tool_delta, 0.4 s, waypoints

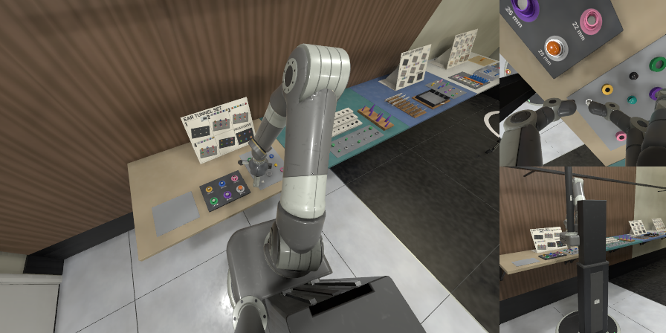R 44 802 482, 0 100 2, 17 -2 99, 19, tips 0 -22 158, 30 125 157, 0 19 160, -30 125 157. Base. Camera 871, 0 82 57, 100 0 0

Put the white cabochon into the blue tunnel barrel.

R470519530500500488495t500502498i500496503m500495497r500497503
